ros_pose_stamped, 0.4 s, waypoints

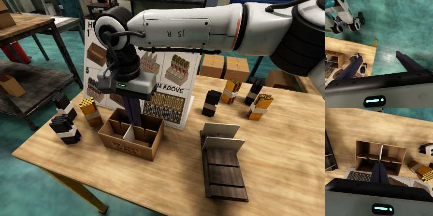R 446 62 67, 0 0 -100, 36 93 0, 2. L 376 461 256, 0 0 -100, 0 100 0, 128. Base. Head -3 45. Camera 151 -4 415, 71 -4 -71, -5 -100 0
right_pose: {position: {x: 0.4456, y: 0.0616, z: 0.0666}, orientation: {x: -0.181, y: -0.983, z: 0.000, w: 0.001}}
right_gripper: {position: 0.0019}
left_pose: {position: {x: 0.3764, y: 0.4614, z: 0.2558}, orientation: {x: 0.000, y: 1.000, z: 0.000, w: 0.000}}
left_gripper: {position: 0.1280}
base: {forward: 0.0000, left: 0.0000, turn_left: 0.000}
head: {pan: -0.053, tilt: 0.786}

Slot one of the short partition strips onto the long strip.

right_pose: {position: {x: 0.4449, y: 0.0612, z: 0.0609}, orientation: {x: -0.186, y: -0.983, z: 0.000, w: 0.000}}
right_gripper: {position: 0.0002}
left_pose: {position: {x: 0.3764, y: 0.4619, z: 0.2556}, orientation: {x: 0.000, y: 1.000, z: 0.000, w: 0.000}}
head: {pan: -0.050, tilt: 0.786}
